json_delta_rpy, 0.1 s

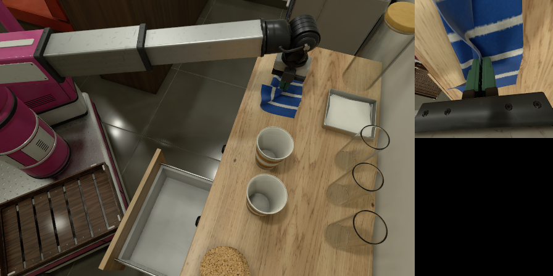R 378 951 841, 2 2 -100, 72 69 3, 2. Camera 744 506 1467, -42 20 -89, 43 90 0

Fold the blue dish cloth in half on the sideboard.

{"arm": {"position": {"x": 5.9, "y": 5.9, "z": -1.7}, "rotation": {"roll": -2.2, "pitch": 2.5, "yaw": 0.0}, "grip": 0.00}}
